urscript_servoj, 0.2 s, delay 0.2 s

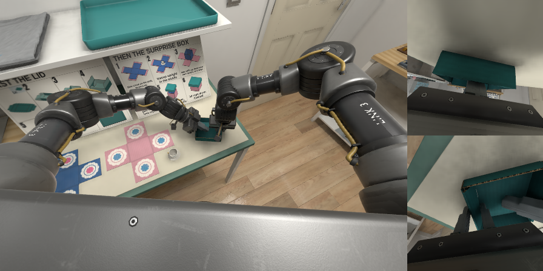R joints 88 4 -117 92 -63 -19 -2, 529 -53 24, 26 0 -96, 0 100 0, 24. L joints 66 27 -93 86 -37 8 52, 525 17 23, -1 -72 -69, 100 -1 0, 0. Torso joints 753. Base. Head 3 59. Camera 116 4 634, 52 3 -85, 6 -100 0
servoj([1.5295, 0.0700, -2.0409, 1.6116, -1.0918, -0.3251, -0.0309]) # right
rq_move(199) # right
servoj([1.1533, 0.4625, -1.6191, 1.4958, -0.6494, 0.1360, 0.9087]) # left
rq_move(255) # left
set_torso([0.753])
set_base([0.000, 0.000, 0.0000])
set_head([0.0600, 1.0244])

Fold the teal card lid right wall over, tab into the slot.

servoj([1.5759, 0.0850, -2.0124, 1.6588, -1.1316, -0.2970, -0.0010]) # right
rq_move(200) # right
servoj([1.1510, 0.4520, -1.6298, 1.4811, -0.6572, 0.1298, 0.9045]) # left
rq_move(254) # left
set_base([0.000, 0.000, -0.0004])
set_head([0.0581, 1.0241])
